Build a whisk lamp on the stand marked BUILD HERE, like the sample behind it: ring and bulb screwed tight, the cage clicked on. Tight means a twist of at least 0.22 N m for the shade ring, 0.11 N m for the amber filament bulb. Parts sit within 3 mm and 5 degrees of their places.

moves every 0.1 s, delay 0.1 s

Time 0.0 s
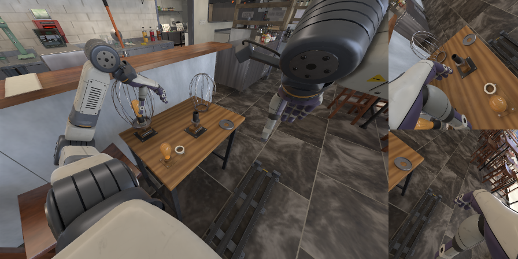C542 R550554314500600500568500573096t515488623i521606624m504606625r487607622l472604602e599518247 L457569364500600500432500427096t515512623i521394624m504394625r487393622l472396602e398585319 E543541

hold
B501500502
B504500507
B508500515
B513500524
B517500532
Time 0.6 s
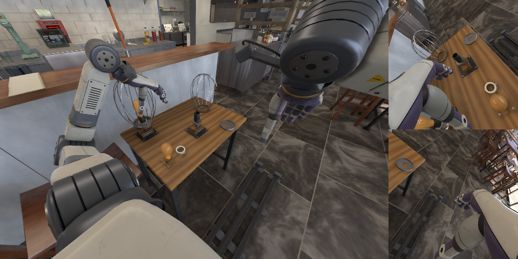C542 R550554314500600500568500573096t515488623i521606624m504606625r487607622l472604602e600518247 L457569364500600500432500427096t515512623i521394624m504394625r487393622l472396602e398585319 E543541

B522499539
B526498546
B531497553
B535496560
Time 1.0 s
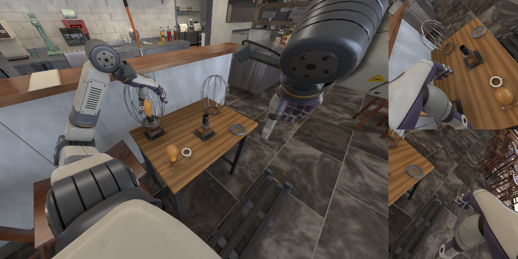C542 R550554314500600500568500573096t515488623i521606624m504606625r487607622l472604602e600518250 L457569364500600500432500427096t515512623i521394624m504394625r487393622l472396602e398585318 E543541

B539494565
B543491571
B546488575
B549485580
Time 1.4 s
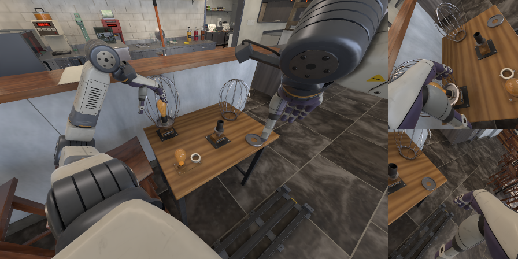C542 R550554314500600499568500573096t515488623i521606624m504606625r487607622l472604602e601518251 L457569364500600500432500427096t515512623i521394624m504394625r487393622l472396602e398585317 E543541

B550481582
B552477586
B552474587
B551470588
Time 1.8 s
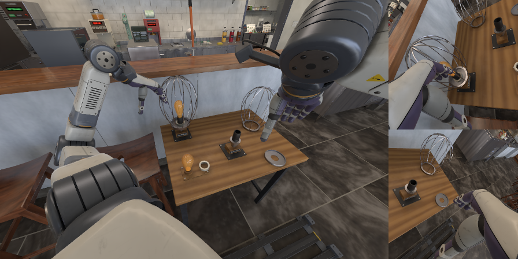C542 R550554314500600499568500573096t515488623i521606624m504606625r487607622l472604602e600518247 L457569364500600500432500427096t515512623i521394624m504394625r487393622l472396602e399585319 E543541

B550465589
B548463588
B545460588
B540459586
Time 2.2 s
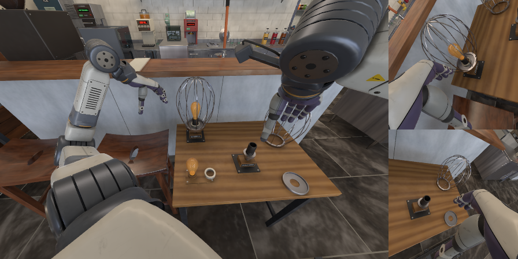C542 R550554314500600499568500573096t515488623i521606624m504606625r487607622l472604602e599518247 L457569364500600500432500427096t515512623i521394624m504394625r487393622l472396602e398585319 E543541

B536459583
B532459579
B528459577
B523461572
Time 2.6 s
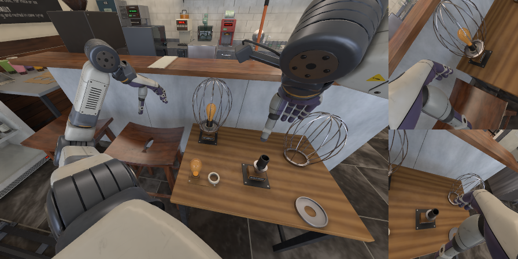C542 R550554314500600499568500573096t515488623i521606624m504606625r487607622l472604602e599518247 L457569364500600500432500427096t515512623i521394624m504394625r487393622l472396602e398585319 E543541

B519464567
B516467562
B512471555
B509474548
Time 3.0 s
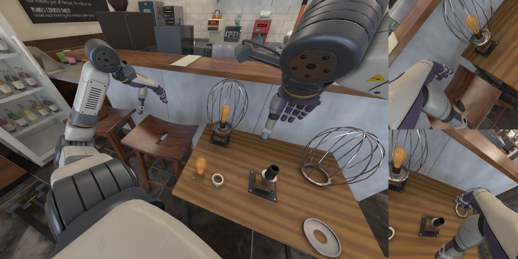C542 R550554314500600500568500573096t515488623i521606624m504606625r487607622l472604602e599518247 L457569364500600500432500427096t515512623i521394624m504394625r487393622l472396602e398585319 E543541

B507478540
B505482534
B503487526
B502491517
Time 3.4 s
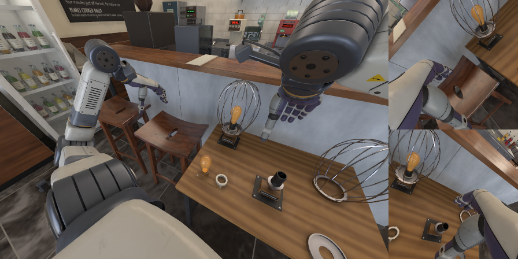C542 R550554314500600500568500573096t515488623i521606624m504606625r487607622l472604602e599518247 L457569364500600500432500427096t515512623i521394624m504394625r487393622l472396602e398585319 E543541

B501495509
hold
hold
hold
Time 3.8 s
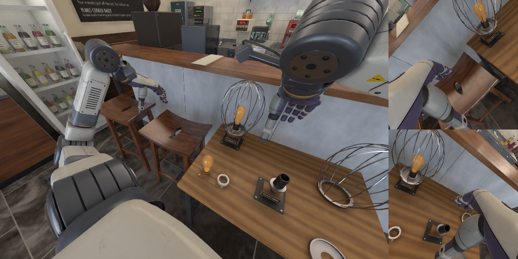C542 R550554314500600500568500573096t515488623i521606624m504606625r487607622l472604602e599518247 L457569364500600500432500427096t515512623i521394624m504394625r487393622l472396602e398585319 E543541

hold
E492502
E468507
E435514
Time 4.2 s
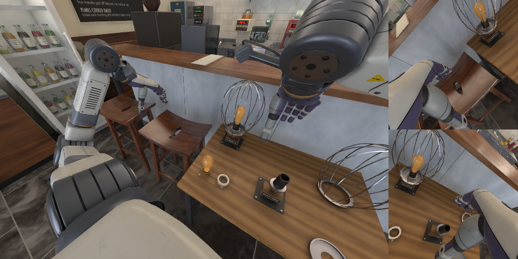C542 R550554315500600500567500574096t515488623i521606624m504606625r487607622l472604602e599518247 L456569364500600500432500426096t515512623i521394624m504394625r487393622l472396602e398585318 E543541

E401521
E378526
E371528
E385525
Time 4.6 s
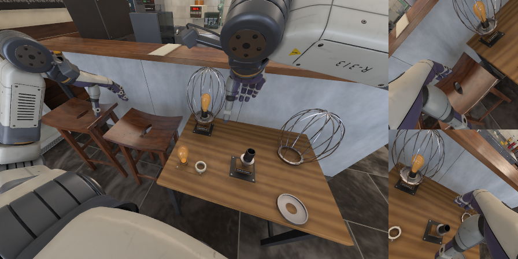C547 R512552328500600500533500594096t515488623i521606624m504606625r487607622l472604602e584516286 L407567338500600500467500406096t515512623i521394624m504394625r487393622l472396602e371583273 E520546

E415519
hold
hold
hold
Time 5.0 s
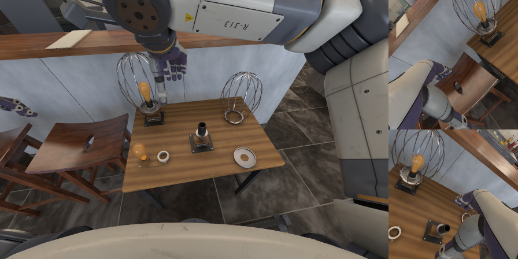C551 R478550328500600500500500600096t515488623i521606624m504606625r487607622l472604602e560515312 L376566302500600500500500400096t515512623i521394624m504394625r487393622l472396602e363581229 E500551

hold
hold
hold
hold
R509510500500499500500e513495497
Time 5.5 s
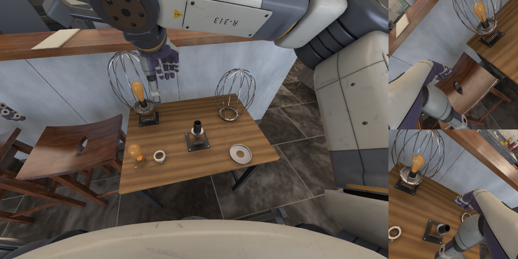C551 R475550327500600500497500600096t515488623i521606624m504606625r487607622l472604602e558515314 L374566298500600500503500400096t515512623i521394624m504394625r487393622l472396602e363581225 E499551

R519521501500498501500e525498497
R530530502501497501500
R537537502501496501500
R541540502501496501500
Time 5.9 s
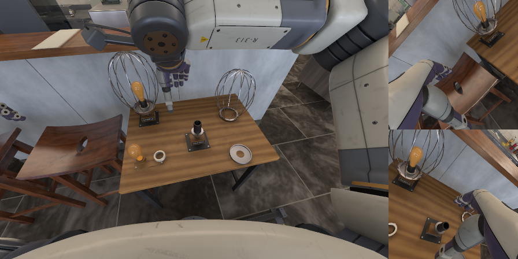C551 R486561328499600501493499600096t515488623i521606624m504606625r487607622l472604602e571518313 L374566298500600500502500400096t515512623i521394624m504394625r487393622l472396602e363581225 E499551

R542542501500496501500
R543543501500496501500
R542543500500496501500
R542542501501496501500e548537485
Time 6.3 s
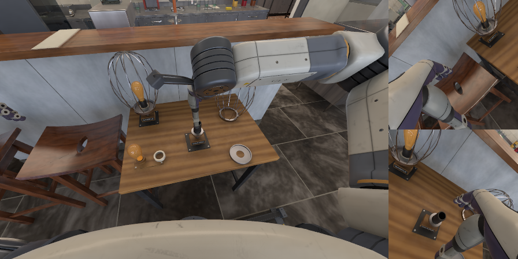C551 R503579329497600502488498599096t515488623i521606624m504606625r487607622l472604602e591530311 L374566298500600500503500400096t515512623i521394624m504394625r487393622l472396602e364581225 E499551

R541540501501496501500e547536480
R541541501501496501500
R542542501500496501500
R543543501500496501500
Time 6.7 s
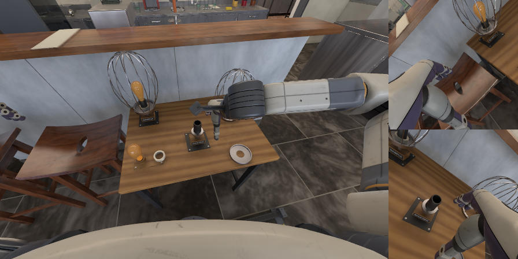C551 R517593329496600503483497598096t515488623i521606624m504606625r487607622l472604602e606541304 L374565298500600500503500400096t515512623i521394624m504394625r487393622l472396602e363581225 E499551

R544544501501496501500
R544543502501496501500
R542542502501496501500
R541542502501496501500
